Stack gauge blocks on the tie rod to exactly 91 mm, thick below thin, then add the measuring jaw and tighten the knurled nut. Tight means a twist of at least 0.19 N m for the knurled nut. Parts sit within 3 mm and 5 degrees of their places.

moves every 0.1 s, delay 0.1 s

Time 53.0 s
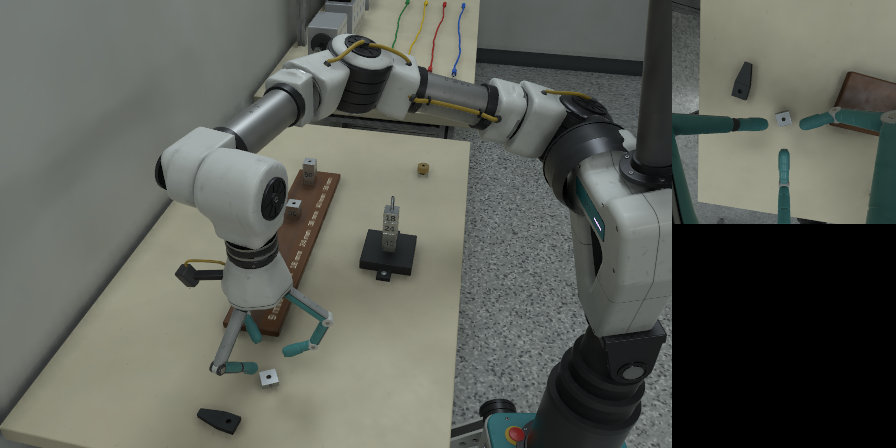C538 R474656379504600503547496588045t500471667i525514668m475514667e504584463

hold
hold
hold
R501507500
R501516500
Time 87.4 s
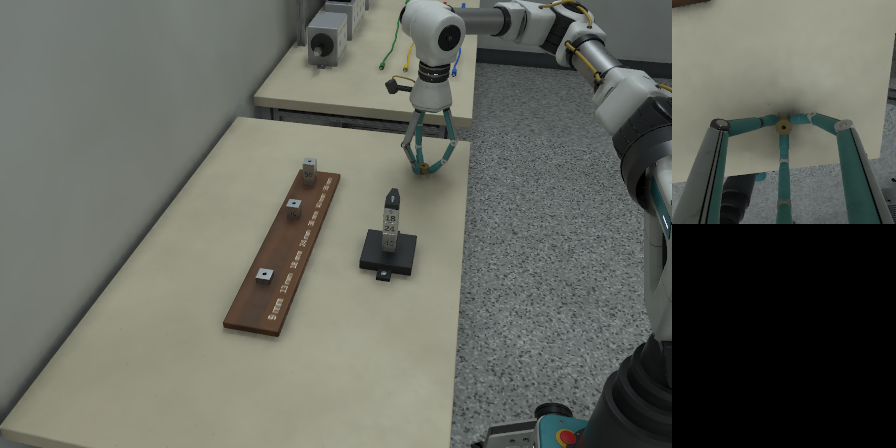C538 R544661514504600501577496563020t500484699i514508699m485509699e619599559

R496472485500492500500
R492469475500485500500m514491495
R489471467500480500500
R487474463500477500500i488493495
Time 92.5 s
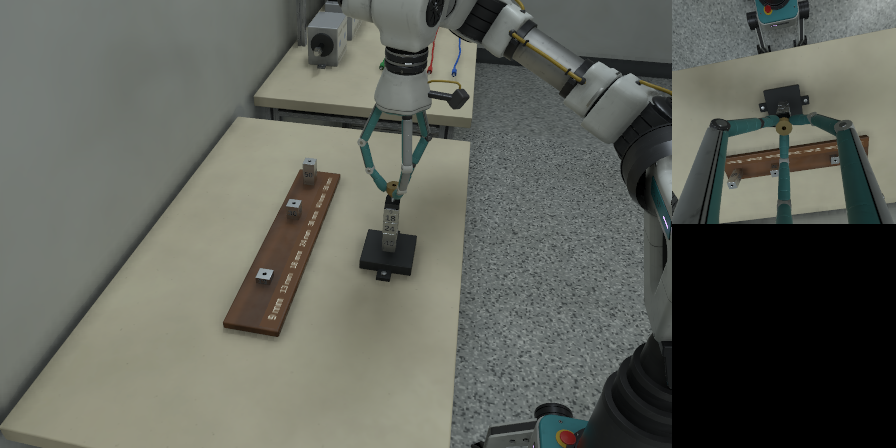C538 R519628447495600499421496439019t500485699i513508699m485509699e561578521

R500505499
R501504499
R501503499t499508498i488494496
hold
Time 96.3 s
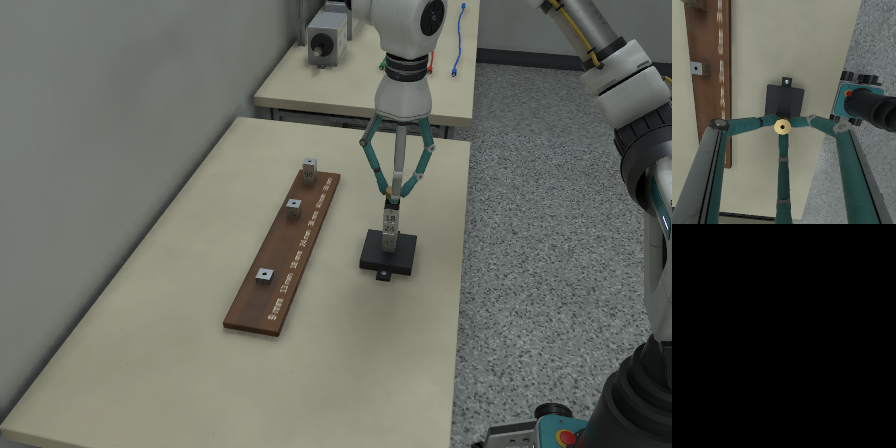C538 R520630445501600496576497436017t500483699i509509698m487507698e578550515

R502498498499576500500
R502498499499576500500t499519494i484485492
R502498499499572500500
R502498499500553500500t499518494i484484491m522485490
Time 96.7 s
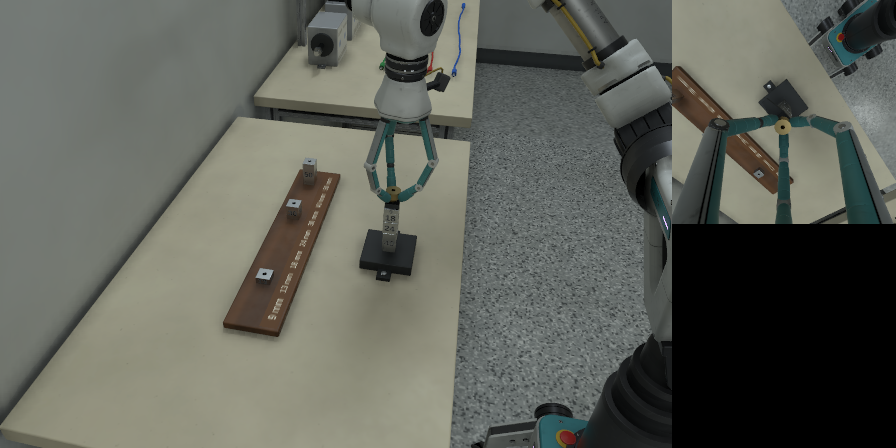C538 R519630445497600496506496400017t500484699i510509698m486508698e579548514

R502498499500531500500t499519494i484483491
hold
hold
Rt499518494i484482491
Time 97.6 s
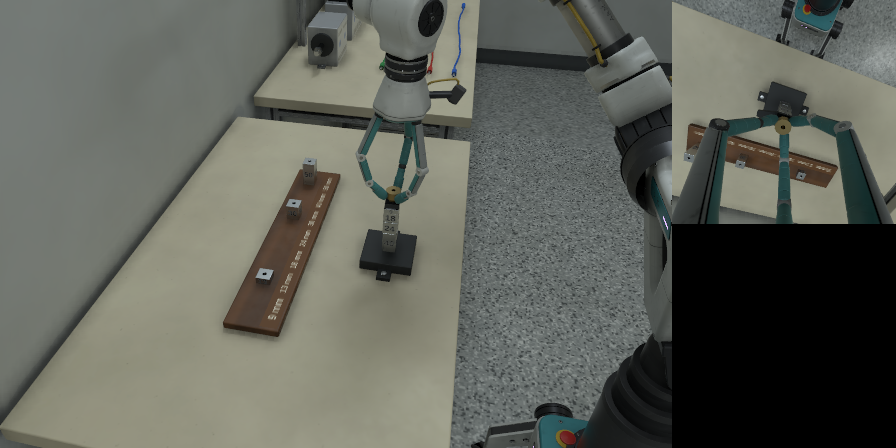C538 R518630446495600497461496408019t500484699i511509699m486509699e581545512

R501499499500450499500t500498500i502500500m499501500
R501500499500436499500t500498500i502500500m499501500
R500500499500430500500e485523511
R501499499500428500500
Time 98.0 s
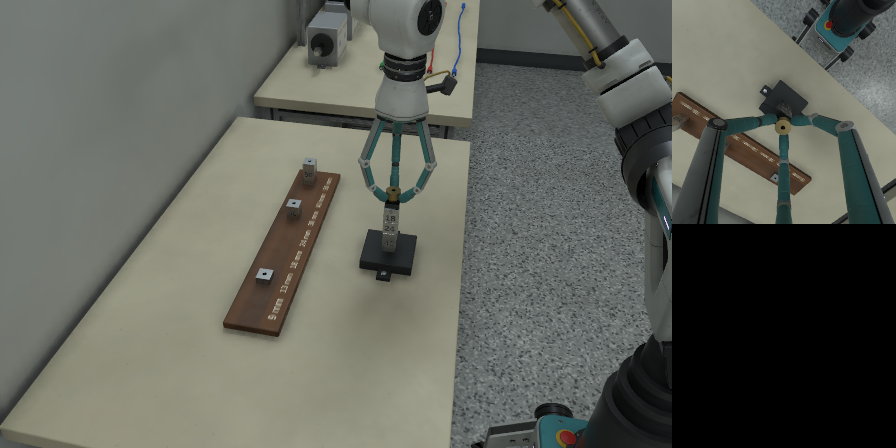C538 R519630445498600496503496400024t500481699i513511699m483509699e578550515

R501498499500428500500i502500500
R501498499500427500500i503500500
R500499499500427500500i503500500m499500500e488521509
R500500499500427500500
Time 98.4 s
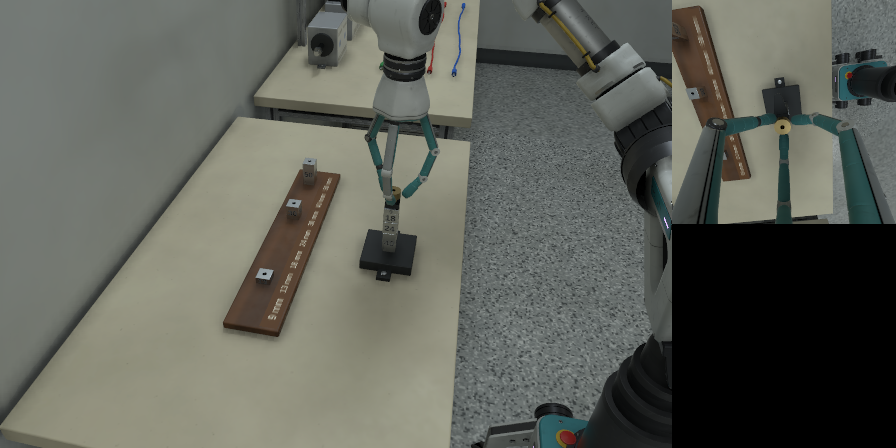C538 R520630445502600495571496430026t500480699i515511699m483510699e574556518

R501499498500427501500
R501500499500427501500t500499500i501500500m500501500
R501499499500427500500e490520506
R501499499500427500500
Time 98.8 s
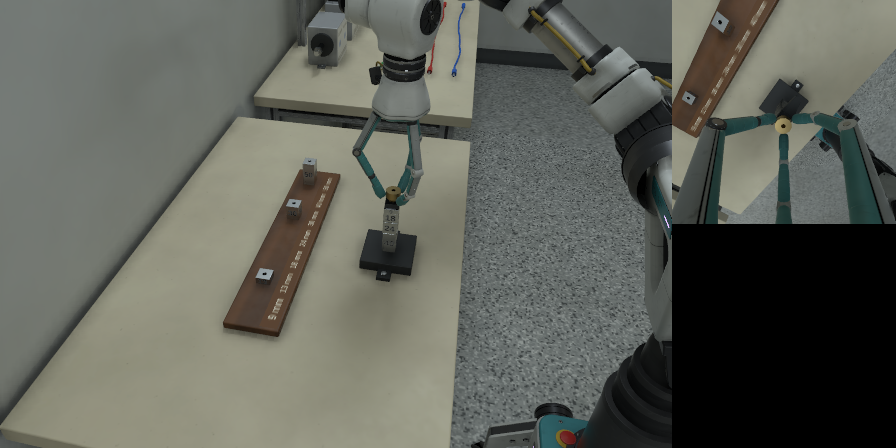C538 R521630445504600498600496501028t500480699i517511699m482510699e570562520

R501499498500427500500
R501499498500427500500m499500500e491518504
R501499499500427500500
R501499499500427500500
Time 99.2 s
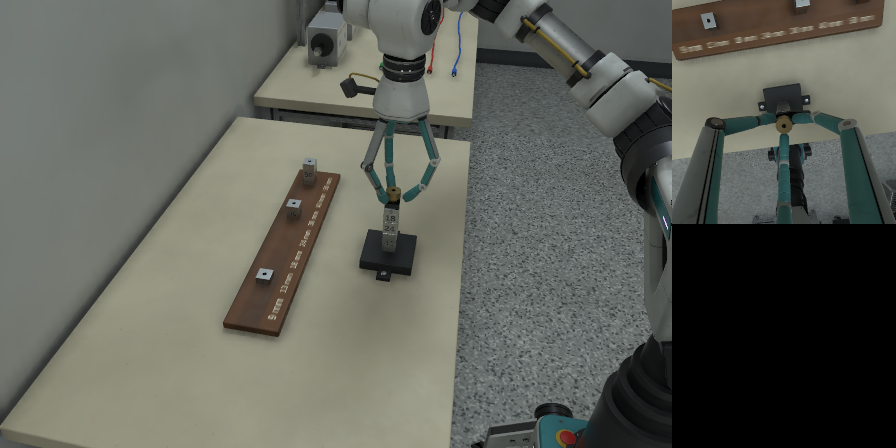C538 R522630446505600501571496571029t500479699i517511699m482511699e567568521

R501499499500427500500e492517503
R500499499500427500500
R501499498500427500500
R501499498500427500500e492516501
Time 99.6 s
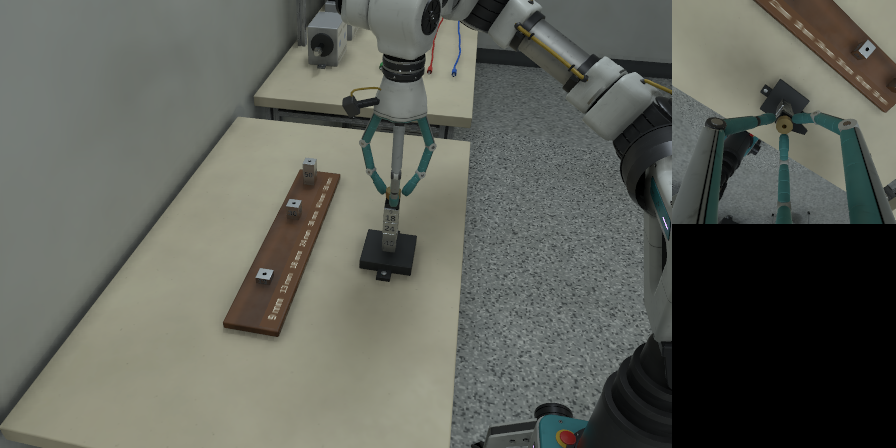C538 R521630447503600504501496600029t500479699i517511699m482511699e564573521

R501499498500427500500
R501498499500427500500e498507502
R501499499500427500500e501502502
R501498499500426500500
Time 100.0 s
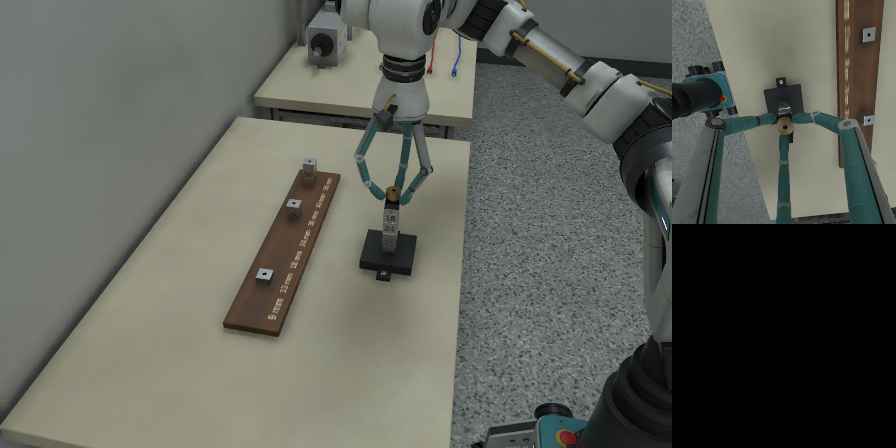C538 R520630448499600504430496572029t500479699i517511699m482511699e562577521

R501499498500426500500e500502501
R501499498500427500500e500501501
R500500499500427500500
R501499499500427500500
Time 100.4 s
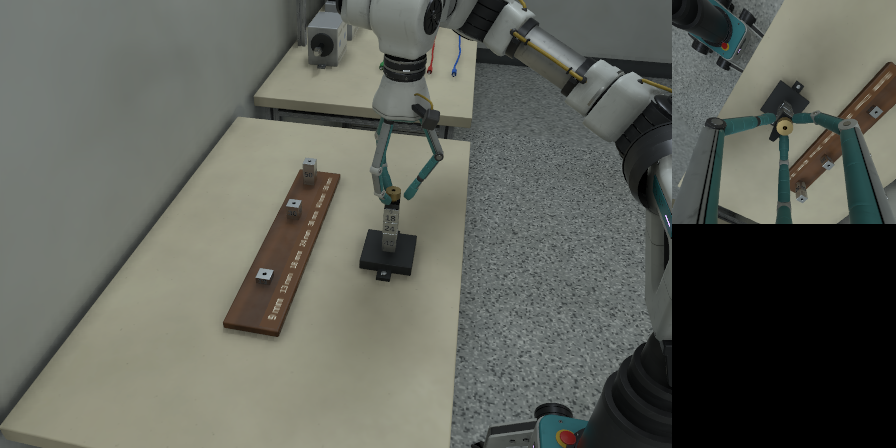C538 R519630447496600502400496502029t500479699i517511699m482511699e562577521

R501498499500430500500e496512502
R501499498500448500500
hold
hold
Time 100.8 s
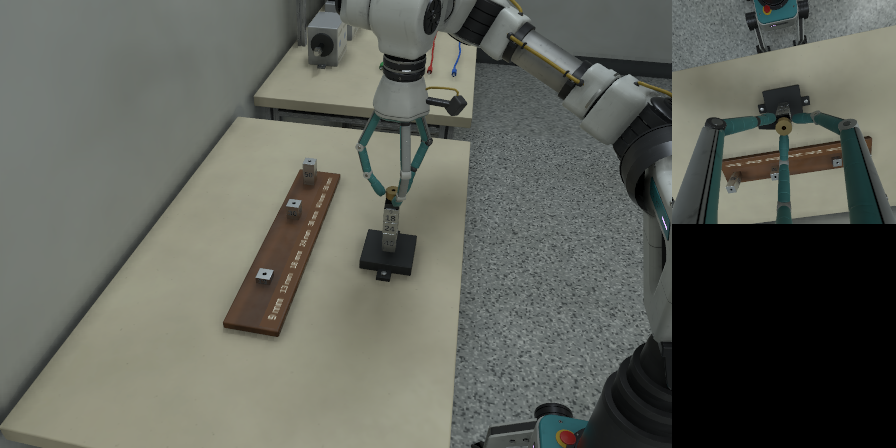C538 R519630447496600499425496434029t500479699i517511699m482511699e561579521

hold
R501499499
hold
Rt500502500i499499500m502499500
R501499499500502500500t500505500i497498500m504498500
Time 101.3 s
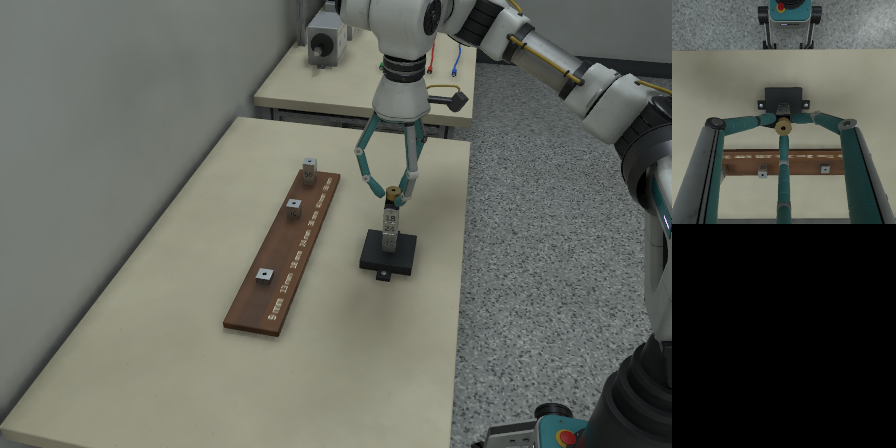C538 R519630446496600499432496426029t500479699i517511699m482511699e561580521

R501499499500505500500m504498500
R501499499500511500500t500505500i497498500m499500500
R501499499500518500500t500499500i497498501m499500500
R501499498500530500500t500499500i497498501
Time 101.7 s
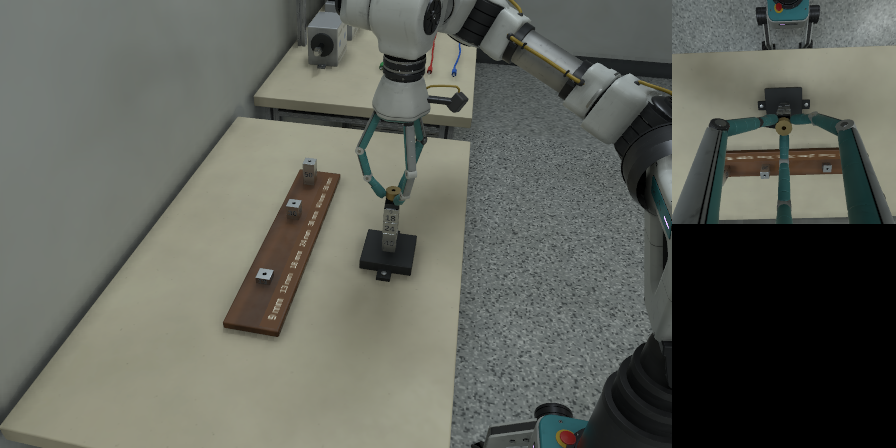C538 R519630447496600499429496429023t500483700i514509699m483510700e561579521

R501499498500542500500t500502499i499499499m502499499
R501499499500556500500t500510497i491495496m510494496e506490502
R501499499501566500500t500516495i482490492m519489493
R501498499501572500500i482491493m518488493
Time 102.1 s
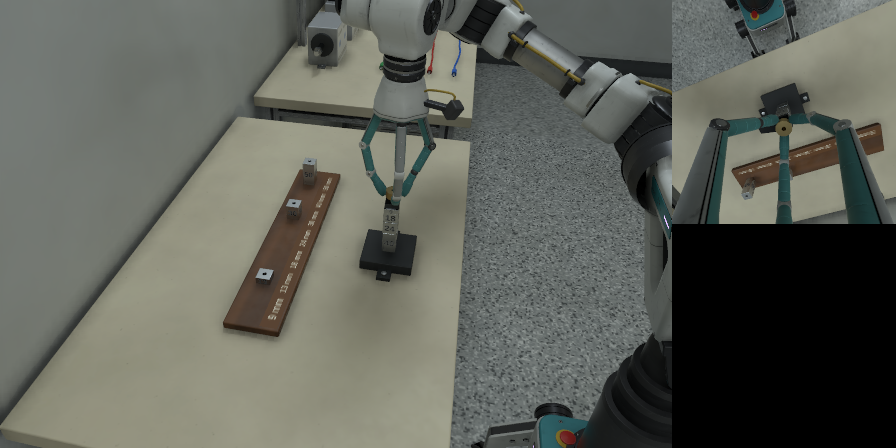C538 R519630447496600500408496461020t500485699i514506699m484510699e562578521

R501498499500575500500i481492493e510484501
R501498499500577501500t500514495i478492491m518485492
R501498499500578501500t500517494i476490490m521483491
R502499499500578500500t500518493i473489488m523482489e510484500
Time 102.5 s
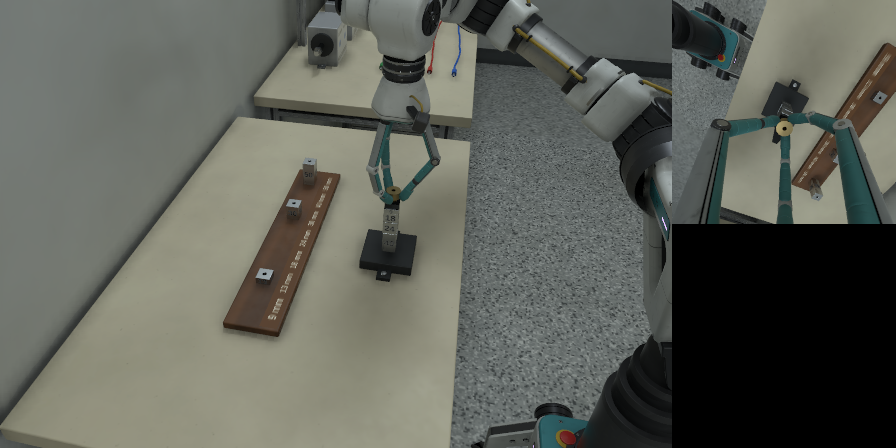C538 R520630447498600503407497537018t500487698i514505699m486511699e564573521

R502499500500577500500i473490488
R502498500500577500500
R503498500500577500500m522481490e509485498
R503498500500577500500
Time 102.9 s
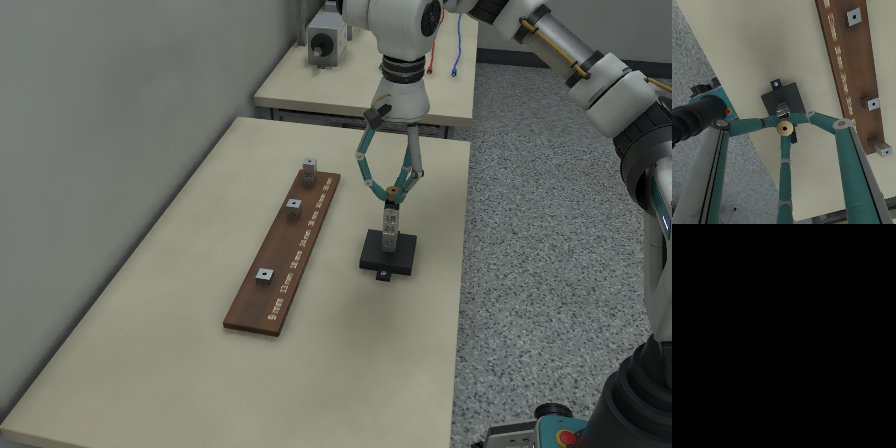C538 R521631447501600504464496593017t500487698i514505699m487511699e567568521

R503498500500577500500i472491489m521481490e511481496
R503498499500577500500
R503498499500578500500i471493488
R504498498500578499500e511481494
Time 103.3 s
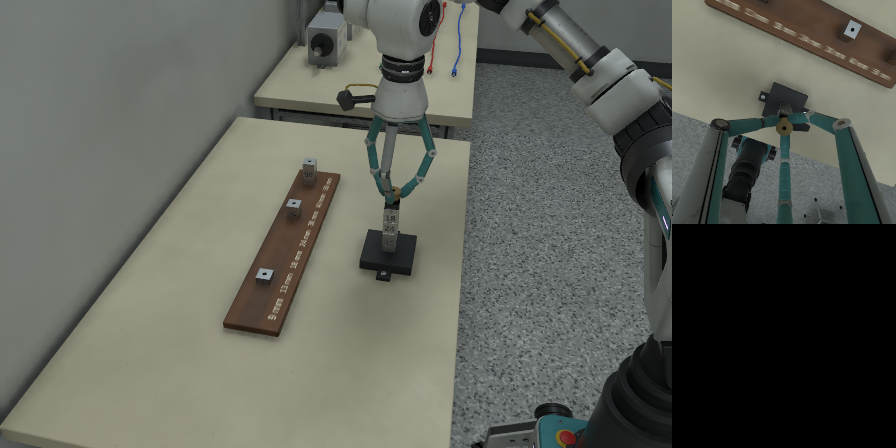C538 R521631446503600502544496590017t500486698i514505699m486510699e570562520

R504498498500578499500e512480493
R504498497500577499500e512479491
R504498497500577500500e512479490
R504498497500577500500i472494489e512479489
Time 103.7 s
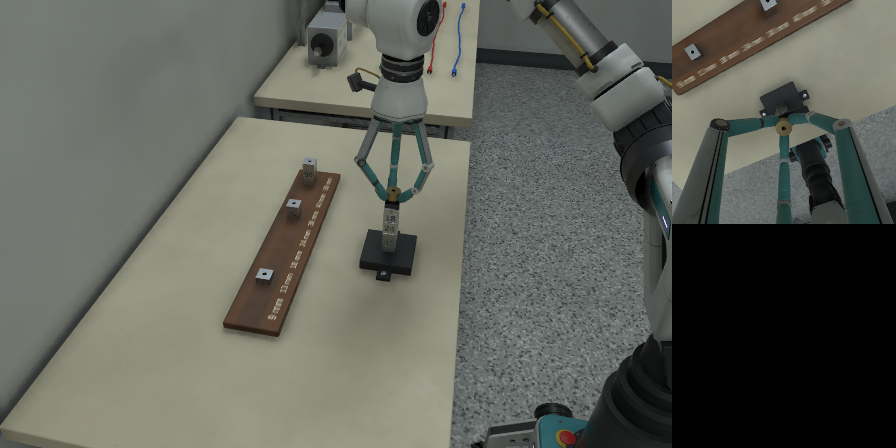C538 R521631446504600499596496528017t500486698i513505698m486509699e574555518

R503498497500577500500e507487492
R503498496500577500500e504493496
R502498496500577500500i474493490m524485489e500499499
R501498495500577500500e498502500
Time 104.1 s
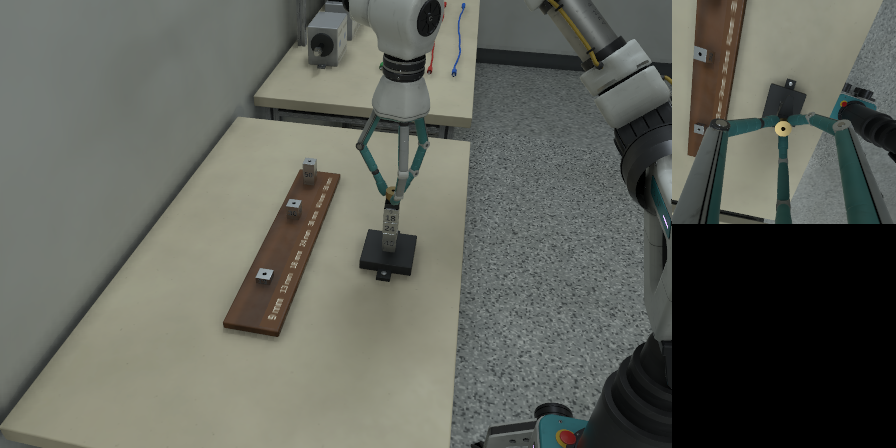C538 R520631446502600496586496449017t500486698i511506698m484507699e578550515

R501498495500577500500e499501500
R500498495500577500500e497503500
R500498496500577500500e501499500
R500498496500577500500i475491490m526485489e505492495
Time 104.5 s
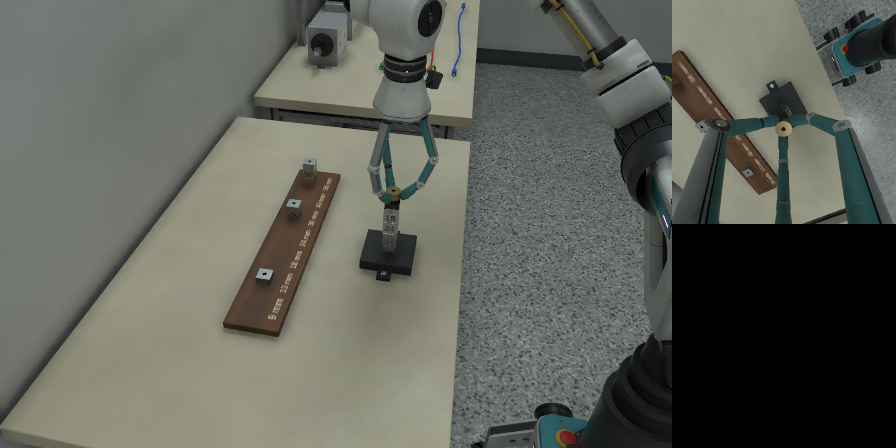C538 R519631446499600496521496402017t500486698i511506698m484508699e578550514

R500498496500574500500
R500498497500555500500
hold
R500498498500514500500
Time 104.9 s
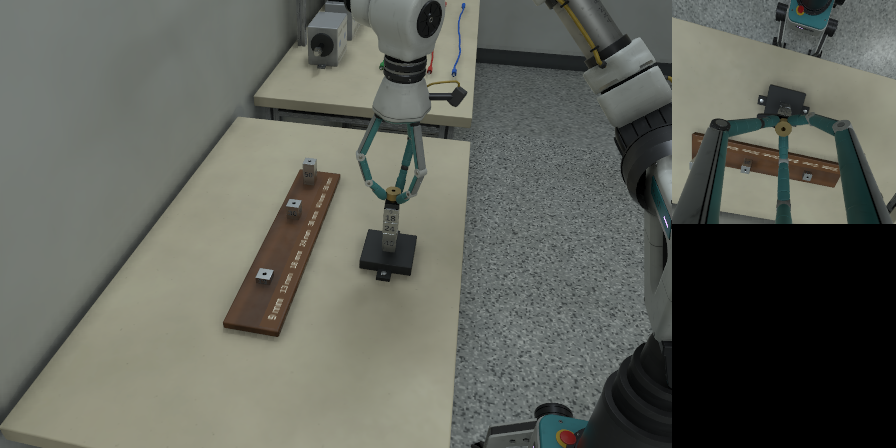C538 R519631446497600498447497415017t500486698i511506698m484508699e579546512

Ri476491490m526486489
hold
hold
R500498499500494501500t500514495i481493493m520489492
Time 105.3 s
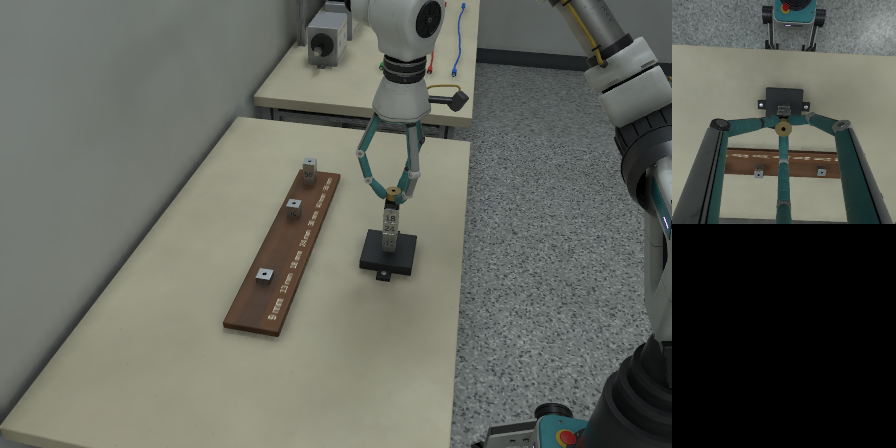C538 R519631446496600499436497423017t500486698i511506698m484508699e580545511

R500498499500485501500t500505499i494498498m507496498
R500498499500466501500t500499500i501500500m499500500
R500498499500448500500t500499500i501500500m499501500
R499499500500434500500t500499500i501501500m499501500
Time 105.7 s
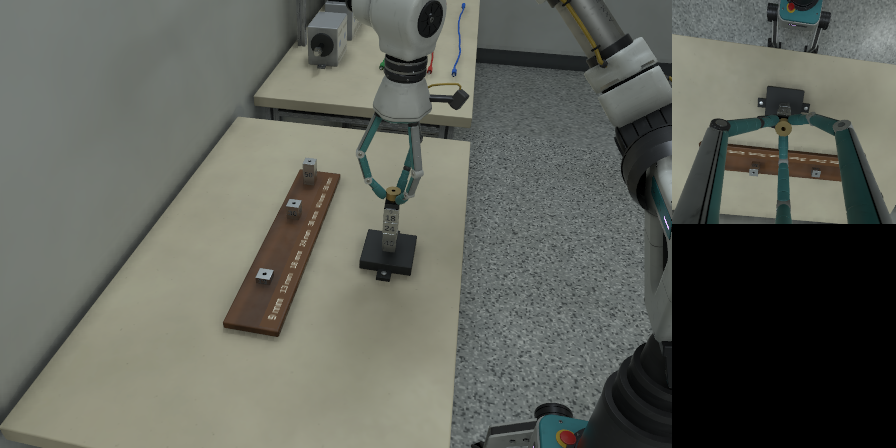C538 R519630446496600498447496416020t500485699i513507699m483508699e580546512

R500499499500427500500t500499500i501501500m499502500e486523513
R500499499500424500500
R501499499501424500500t500500499i501500499m500500499
R501499499501424500500m501499500
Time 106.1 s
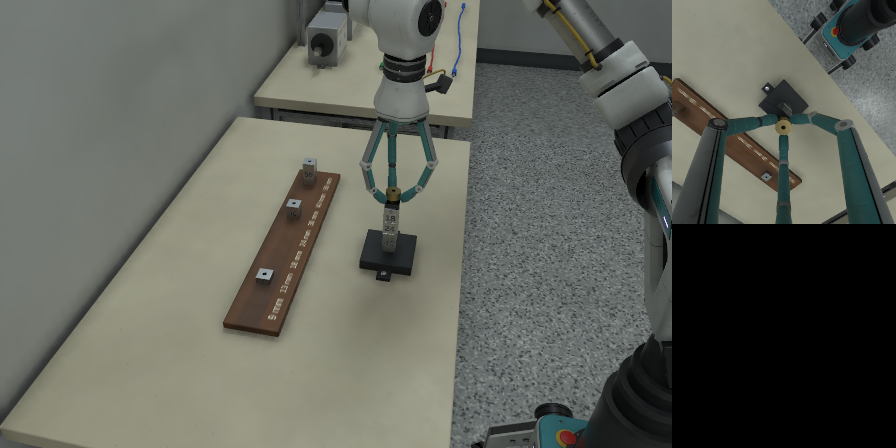C538 R519630445498600496516496401025t500482699i515509699m482510699e576553516

R500499499500424500500e488522509
R500499498500423500500
R501498498500423500500
R501499499500423500500
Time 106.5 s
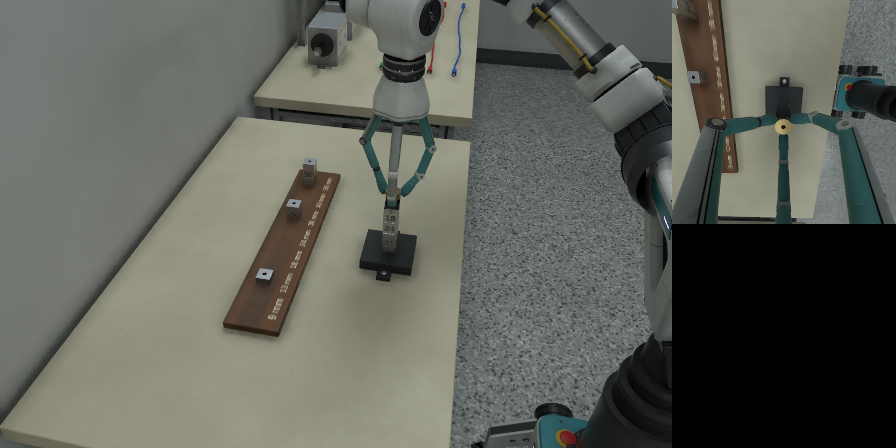C538 R520630445502600496583496444024t500482698i515509698m482509699e572559519

R501499499500424500500e490520506
R501499498500424501500t500502500
R501498499500424501500t500501500
R501499498500423501500
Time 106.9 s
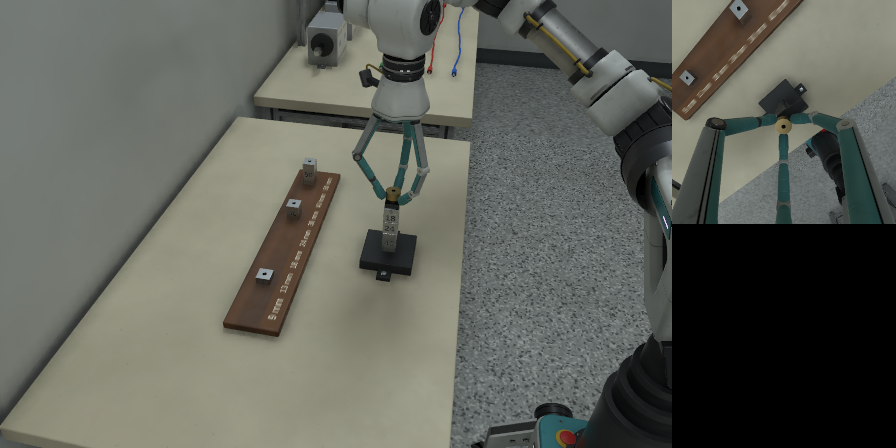C538 R521630445504600498597496522024t500482698i515509698m482509699e568565520

R501499499501423500500e490519503
R502499498501423500500
R501499499501424500500i499499500
R501499498500424500500e493517502
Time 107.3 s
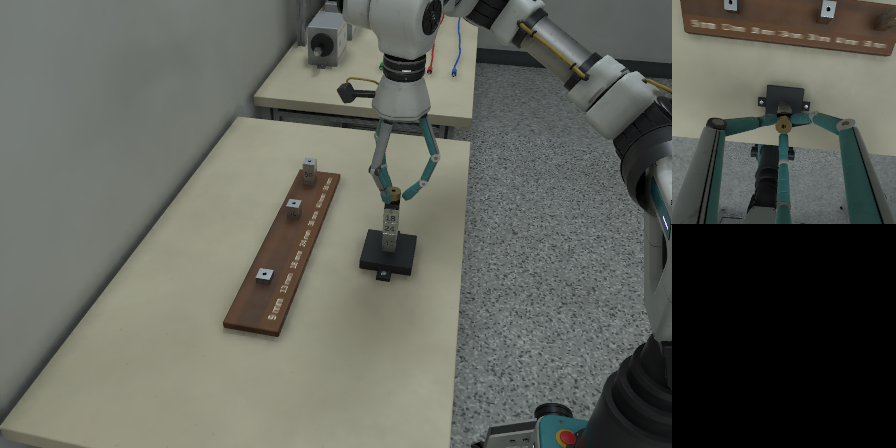C538 R522630447504600502551496586025t500482698i516509698m482509699e565571521

R501499499500424500500i498498500
R501499499500423500500
R501499498500423500500e495513502
R501499498500423500500e498505501
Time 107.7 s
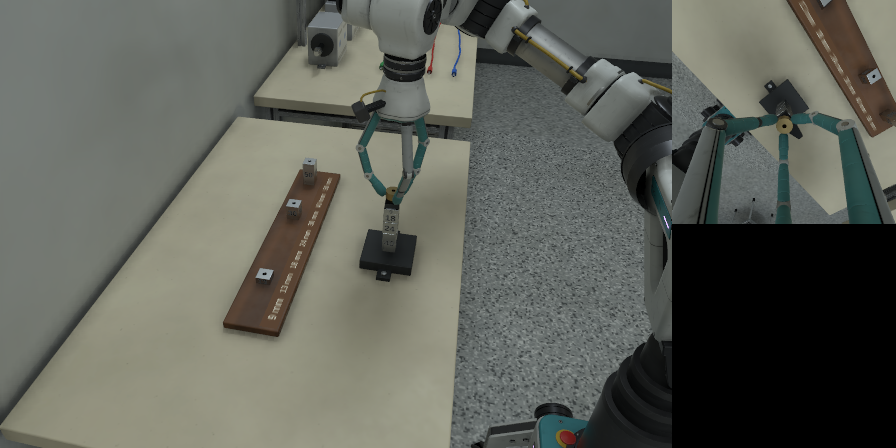C538 R521630448501600504472496596025t500482698i516510699m482509699e563576522

R501499498501423500500i498497499
R502498499501424500500e498504500
R502499499500423500500i498497499e501499501
R501499499500424500500
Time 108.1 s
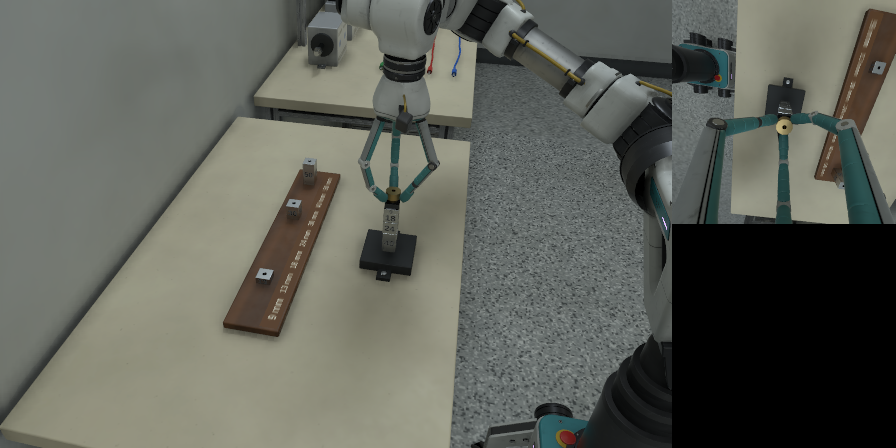C538 R520630448497600504411496545024t500482698i516508699m482509699e562578521

R501499499500423500500e498506501
R501500499500424500500
R501500499500427500500i498497499
R501499500500446500500
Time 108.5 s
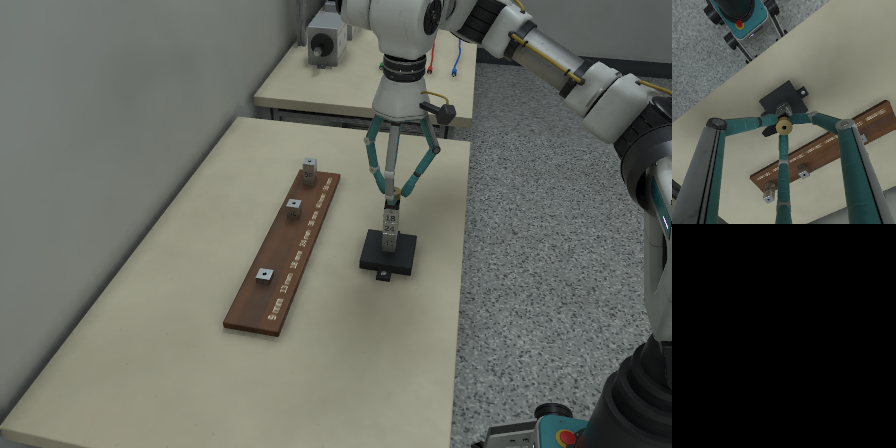C538 R519630447496600501406496466024t500482698i515507699m482509699e561579521

Ri498499500
hold
R501499499
hold
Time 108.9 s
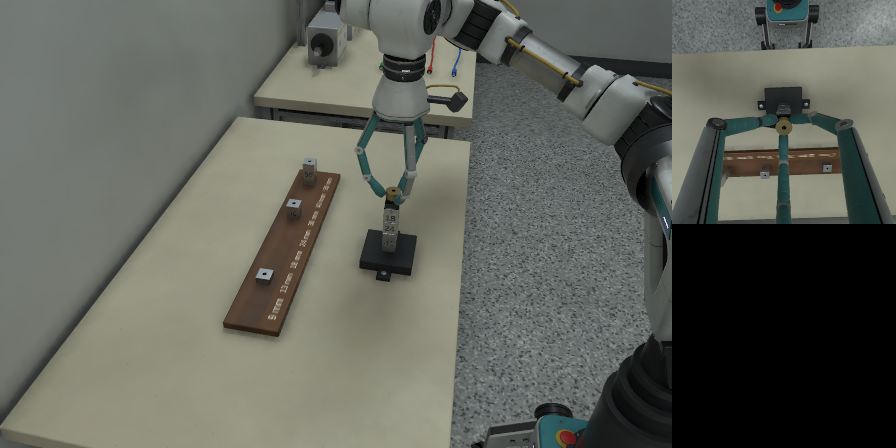C538 R519630447496600498431496428024t500482698i515508699m482509699e560582521

hold
R501499499500502500500t500500501i500499500m503499500
R501499499500505500500t500502501i501500500m505498500e502497501
R501499499500510500500t500503501i501501500m501500500
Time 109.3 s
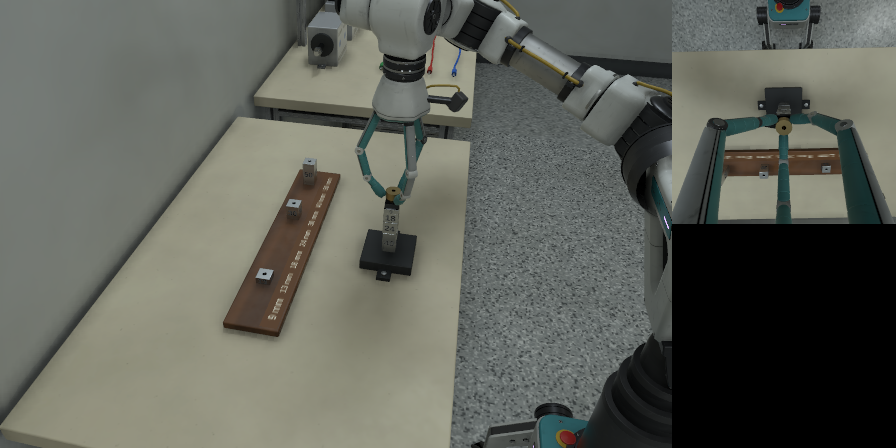C538 R519630447496600498431496428023t500482699i515508699m483509700e560582521

R501499499500517500500t500504500
R501499498500530501500i496498499m505497498
R501499498500542501500t500509496i486492495m516491494
R501499497500556500500t500514494i481489493m520489492e505491501
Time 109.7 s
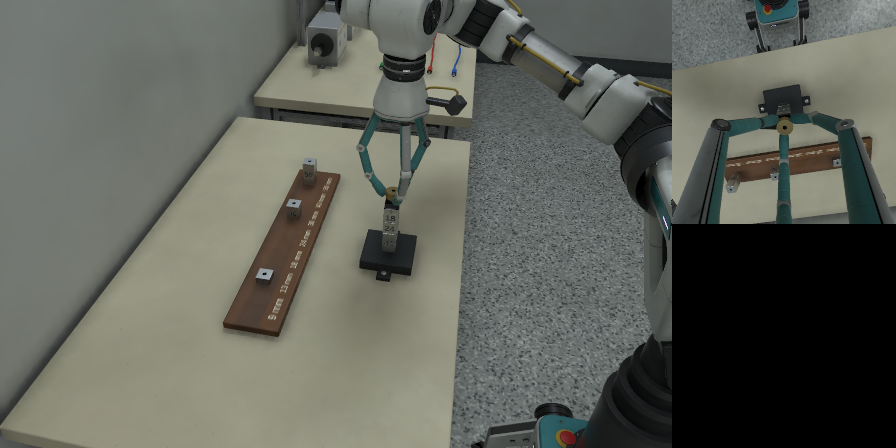C538 R519630447495600499418496444021t500485700i515508699m485509699e561580522

R501498497500566500500i482491493m517490493
R501498497500572500500
R501498498500575500500m517490494
R501498498500576500500t500514495i482490493m519490493e509485500
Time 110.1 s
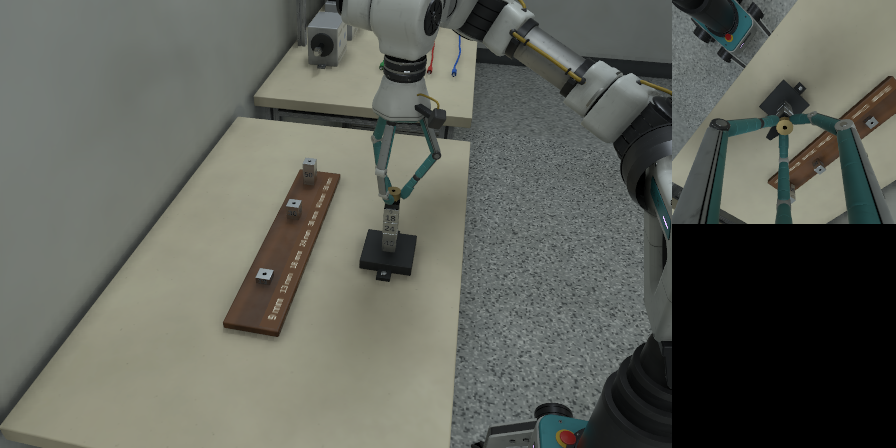C538 R519631448496600502400496508018t500486698i514508699m486508699e562577522

R500498499500577500500t500516495i479488492m521488492
R500498499500577500500t500518494i476486490m523487490e510483500
R500498499500577500500t500519493i474486489m524486490
R500498499500577500500e510483499
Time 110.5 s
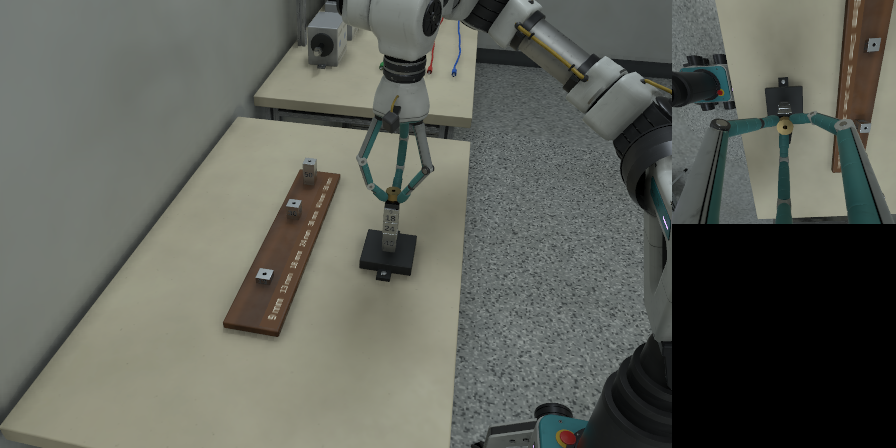C538 R521631448499600504438496578018t500486698i515507699m487507699e565572521

R501498499500577500500t500517494i477488490m521488491
R501498499500577501500t500515495i479489492m518490493
R501498499500577501500t500517494i477488490m521488491e512483500
R501498500500577500500t500515495i479489492m518489493
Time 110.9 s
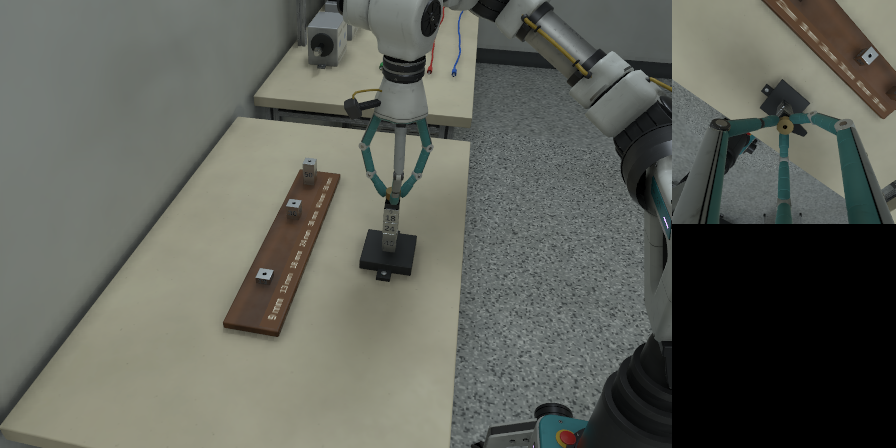C538 R521631447502600504504496600018t500486698i515507699m487508699e567567520

R502498499500577500500t500514495i480490492m517490493e512481497
R502498500500577500500t500516494i477489490m519489492
R502498499500577500500t500518493i475488489m522488491e513480495
R502497500500577500500t500520493i474487489m522487491
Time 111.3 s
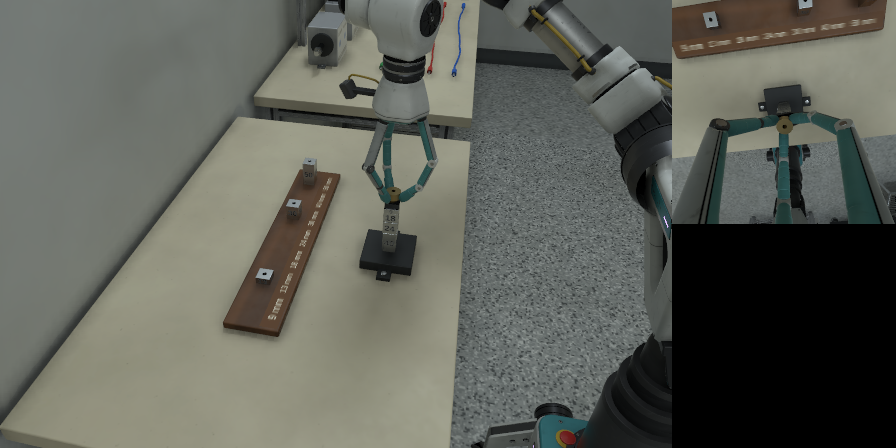C538 R521631446504600501576496565018t500485699i515507699m487507699e571561519

R502497500500577500500m523488490
R502497499500577500500t500519493e513480492
R503498499500577500500
R503498499500577500500e510484492
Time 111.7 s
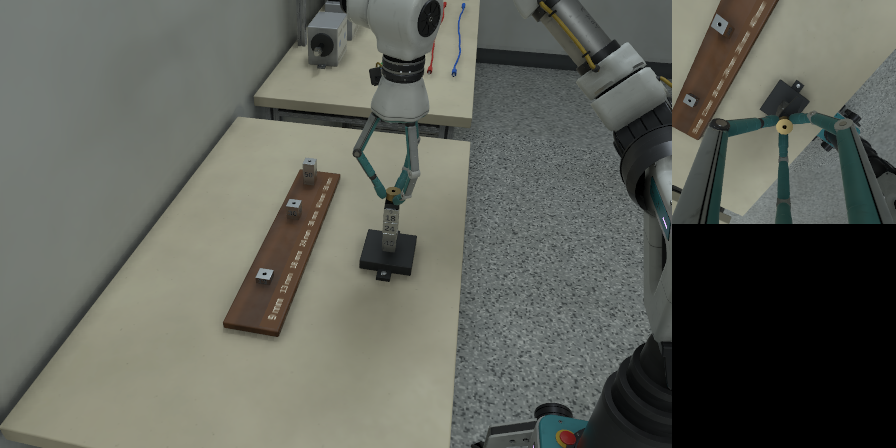C538 R520631445503600497598496479018t500485699i515507699m487507699e575554517

R503498499500577500500e507489495
R503498499500577500500e502497499
R503498499500577500500e500499499
R503498498500577500500e499502502
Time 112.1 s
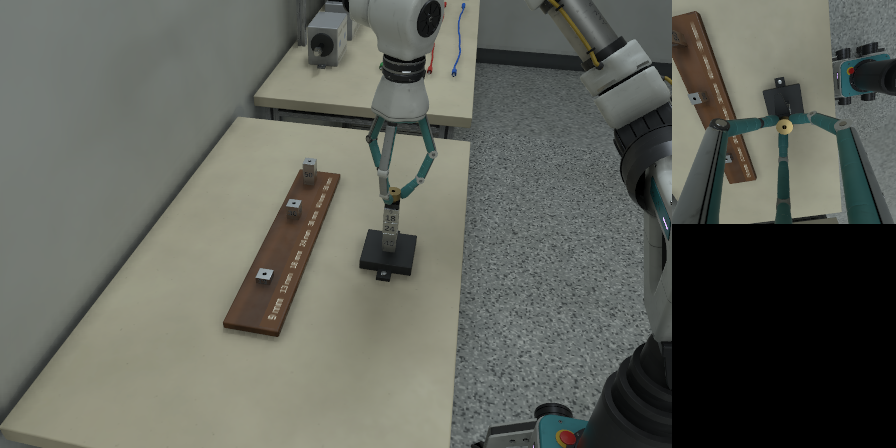C538 R519631445499600496551496414018t500485698i514507699m486506699e578550515

R503498498500577500500
R503498498500577500500
R503497498500573500500
R502497497500554500500
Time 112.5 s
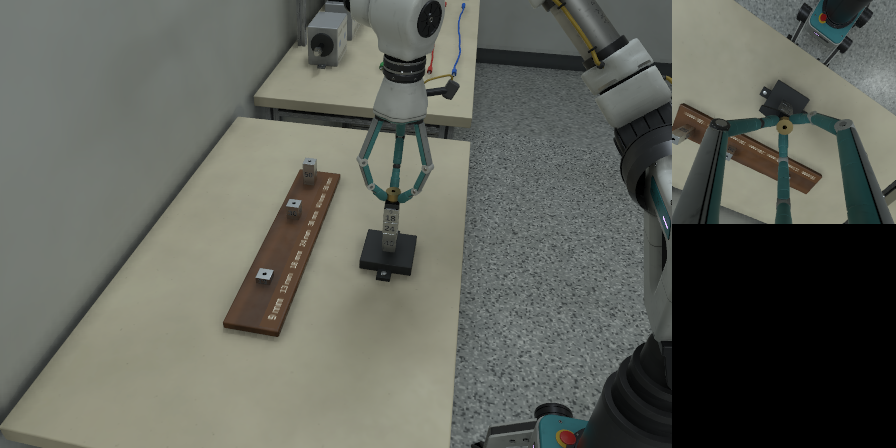C538 R518631446496600497472496404018t500486698i514507699m486507699e579548514

R502497497
Ri475485489
hold
hold
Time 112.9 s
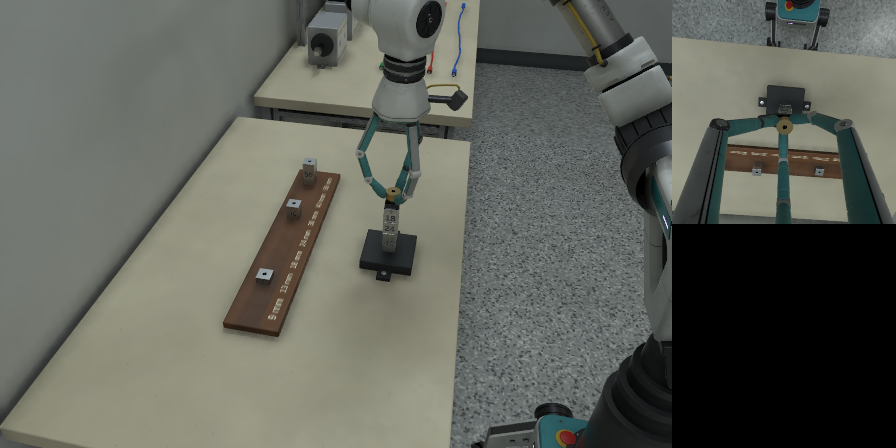C538 R518631447495600499439496421018t500486698i514507699m486507699e581545512

hold
R502498498499494500500t500514495i481489492m518491493
R501498498499486499500t500505499i493496498m506497498
R502498498500467499500t500499500i501500500m499500500
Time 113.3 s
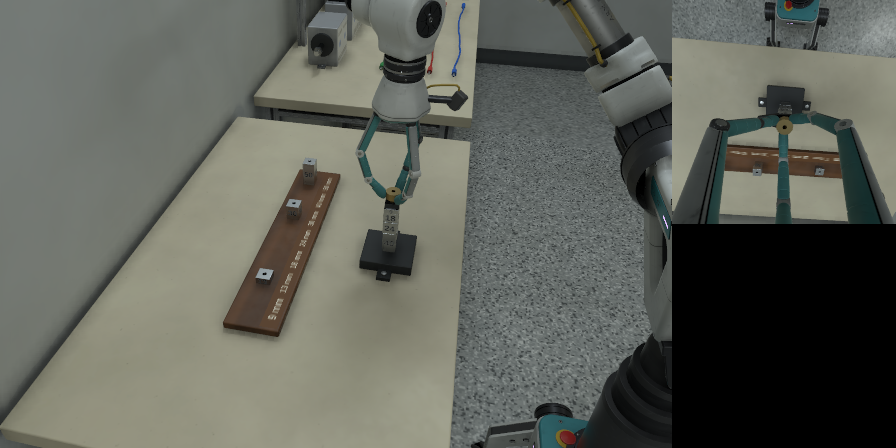C538 R518631447495600498441496420018t500485698i514507699m486507699e581545512

R501498498500448500500t500499500i501500500m500501500e489517510
R501499498500434500500t500499500i502500500m500502500
R501499498500427500500t500498500i502500500m500502500
R501500499501425500500
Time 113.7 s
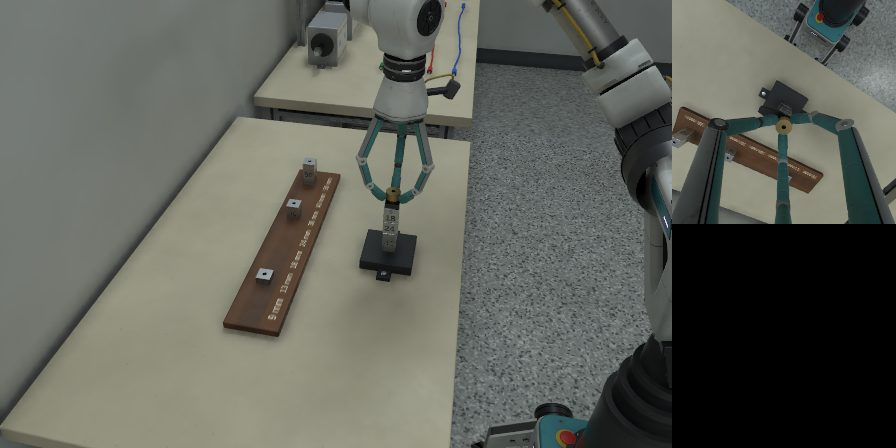C538 R519630446497600496489496401023t500483699i516508699m483508700e578549514

R500499499500424500500t500499499e486523510
R501499499500424500500
R501498499500424500500t500501500
R501499498500424501500t500500501m500501500
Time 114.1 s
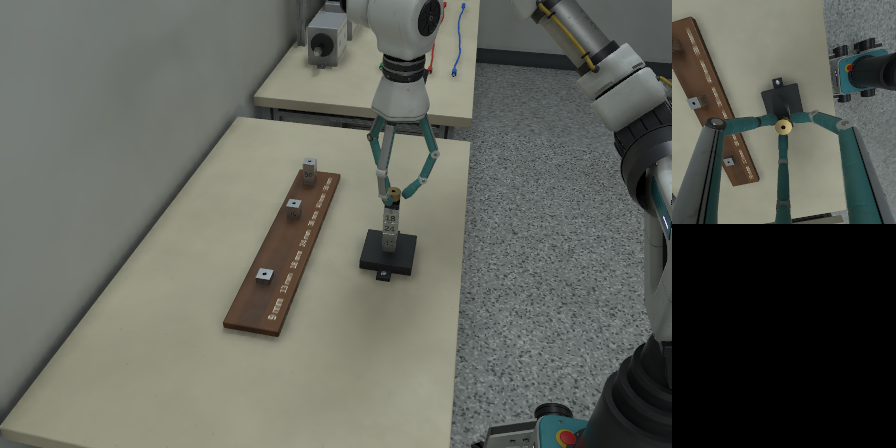C538 R520631445501600495564496423025t500481698i517509699m483508700e574556518

R501499498500424501500i500501500e489521508
R501499498500424501500
R501499499500423500500
R501499499501423500500
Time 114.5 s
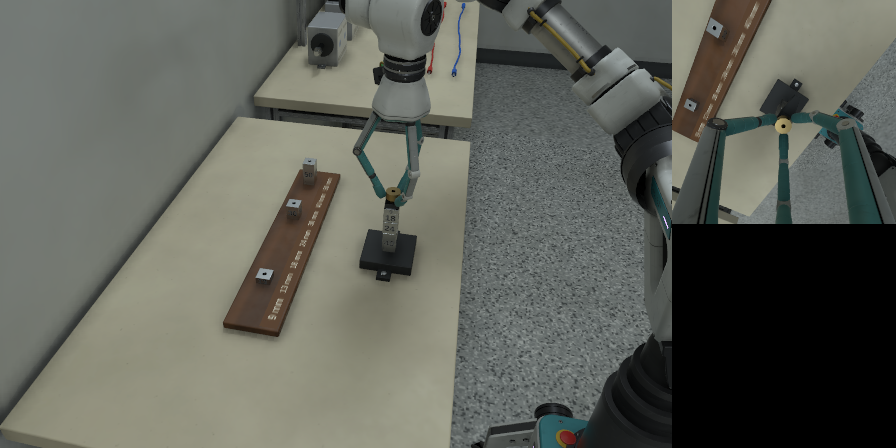C538 R521630445503600497600496493026t500481699i517509699m483509700e570562520

R500500499501424500500e489519503
R501499499500424501500
R501499499500424501500m499500500
R501499499500424500500t500499500i501500500m499501500e492518504
